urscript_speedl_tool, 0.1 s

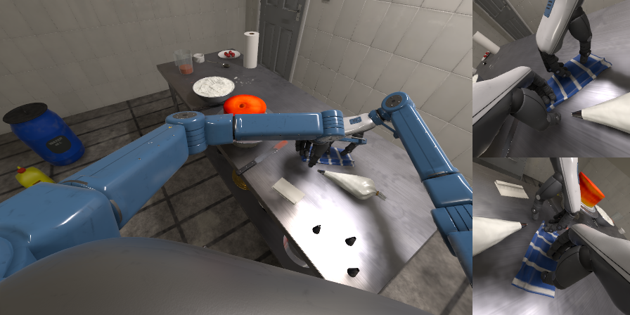R 463 630 600, 0 100 0, -97 0 23, 43, tips 21 34 177, 30 99 178, 6 99 178, -17 100 173, -39 103 155. L 329 622 546, -2 100 -10, -22 -10 -97, 36, tips 21 -38 177, 30 -95 178, 6 -95 178, -18 -96 172, -39 -99 155. Camera 653, 0 75 67, 100 0 0

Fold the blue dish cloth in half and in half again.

speedl(in_tool([0.000, 0.000, 0.000, 0.00, 0.00, 0.00]), a=5) # right
rq_move(173) # right
set_thumb([0.000, 0.000, 0.000]) # right
set_index([0.000, 0.000, 0.000]) # right
set_middle([0.000, 0.000, 0.000]) # right
set_ring([0.000, 0.000, 0.000]) # right
set_little([0.000, 0.000, 0.000]) # right
speedl(in_tool([-0.001, 0.037, 0.001, -0.05, 0.01, 0.00]), a=5) # left
rq_move(186) # left
set_thumb([0.000, 0.000, 0.000]) # left
set_index([0.000, 0.000, 0.000]) # left
set_middle([0.000, 0.000, 0.000]) # left
set_ring([0.000, 0.000, 0.000]) # left
set_little([0.000, 0.000, 0.000]) # left
